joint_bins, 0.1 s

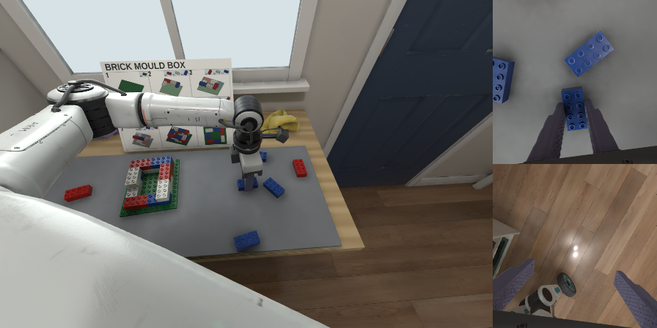R joints 88 108 -91 120 -91 87 -123, 271 -500 121, 0 0 -100, -71 -71 0, 128. L joints 74 36 -89 100 -104 84 8, 449 150 27, 0 0 -100, -83 -56 0, 30. Torso joints 346. Base. Head 22 51. Camera 141 29 530, 58 24 -78, 38 -93 0

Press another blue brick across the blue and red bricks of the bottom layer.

128 128 128 128 128 128 128 255 132 129 131 130 132 132 129 0 128 128 128 128 128 128
